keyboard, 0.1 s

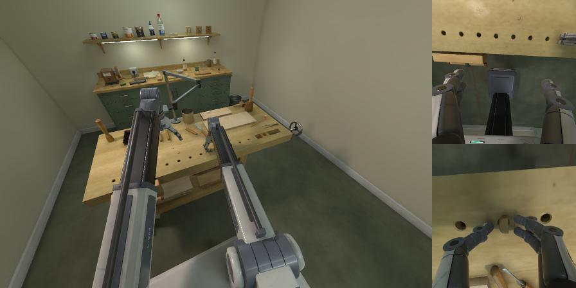R -33 752 740, -7 100 4, -93 -5 -38, 34, tips 0 -26 145, 12 25 147, -12 24 146. L -256 500 544, 0 100 0, 92 0 39, 126, tips 0 75 145, 12 -74 147, -12 -74 147. Camera 771, 0 69 73, 100 0 0

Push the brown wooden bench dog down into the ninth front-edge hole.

R> r3 z6 thumb 0 -1 0 index 0 2 0 middle 0 1 0
